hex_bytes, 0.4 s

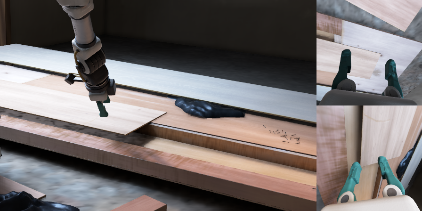R -136 433 1462, 15 82 56, 3 -56 82, 36. L -821 280 1733, 0 100 0, -89 0 46, 72. Camera 607, 1 28 96, 100 -5 0

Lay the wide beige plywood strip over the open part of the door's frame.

78B7099E168C670BAD8008007FC7FC800800800000
